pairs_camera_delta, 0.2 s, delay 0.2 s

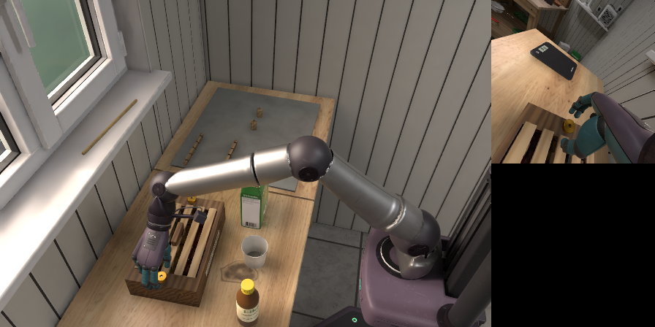R -216 283 1072, 0 72 70, -35 65 -67, 48, tips 15 15 125, 23 78 126, 7 78 126, -10 40 66, -22 39 59. Base. Camera 1052, -1 -72 -69

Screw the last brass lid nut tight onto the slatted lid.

position x=+0 y=+4 z=+3 rotation rx=-1.0 ry=-22.6 rz=-22.2 grip=-14 thumb thumb_x=+0 thumb_y=+6 thumb_z=+0 index index_x=+0 index_y=-10 index_z=+0 middle middle_x=+0 middle_y=-10 middle_z=+0 ring ring_x=+0 ring_y=+0 ring_z=+0 little little_x=+0 little_y=+0 little_z=+0 | base forward=+0 left=+0 turn_left=+0.0
